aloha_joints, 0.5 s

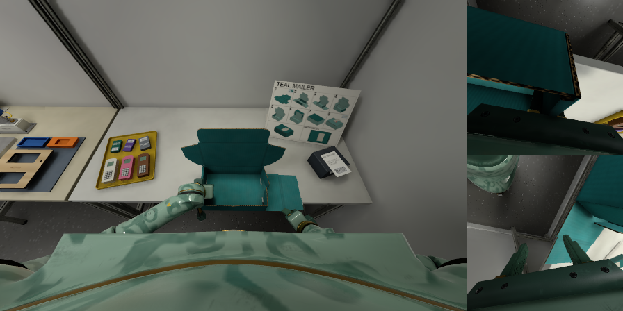R joints -3 53 -66 121 8 -71 154, 217 -226 885, 45 4 -89, 71 59 39, 70. L joints 7 26 -54 104 18 -83 83, 349 130 887, 49 0 -87, 1 100 1, 9. Torso joints 523. Base. Head 0 57. Camera 90 -1 1547, 54 0 -84, 0 -100 0
[0.120, 0.451, -0.941, 1.813, 0.323, -1.447, 1.448, 0.08, -0.057, 0.926, -1.144, 2.109, 0.132, -1.247, 2.695, 0.63, 0.523, 0.000, 0.000, 0.000, -0.002, 1.000]

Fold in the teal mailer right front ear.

[0.119, 0.450, -0.949, 1.797, 0.295, -1.424, 1.455, 0.00, -0.661, 0.503, -0.559, 1.935, -0.658, -0.775, 3.011, 0.63, 0.523, 0.000, 0.000, 0.000, -0.002, 1.000]
